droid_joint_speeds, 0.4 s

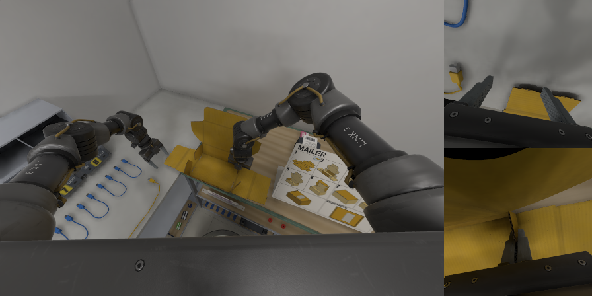R joints 87 2 -135 91 -48 -11 -157, 490 -100 62, 13 -6 -99, -41 -91 0, 2. L joints 69 29 -104 44 -62 20 -6, 564 336 29, -12 -27 -96, 91 -41 0, 90. Torso joints 868. Base. Head -1 54. Camera 122 -1 754, 58 -1 -81, -2 -100 0

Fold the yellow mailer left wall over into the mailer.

[0.00, 0.00, 0.00, 0.00, 0.00, 0.00, 0.00, 1.00, -0.03, -0.04, -0.02, -0.08, 0.02, 0.03, -0.02, 0.18, 0.000, 0.000, 0.000, 0.000, 0.00, 0.00]
